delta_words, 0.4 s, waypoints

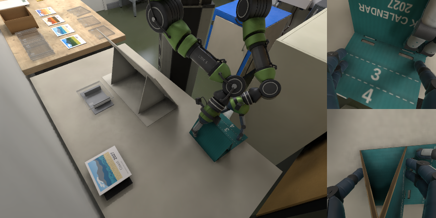R 195 620 387, -2 100 -2, 83 3 55, 69, tips 0 -38 146, 12 48 146, -12 49 147. L 300 634 406, -39 74 -55, -78 6 63, 118, tips 0 68 145, 12 -67 146, -12 -67 147. Base. Camera 654, 4 78 63, 100 -5 0

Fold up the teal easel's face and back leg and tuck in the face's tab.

R left 1 down 10 tipaway 0 close 15t500507500i500497500m500497500 L right 8 up 11 away 5 tipright 1 close 21t500487503i500500501m500517504 B500500500
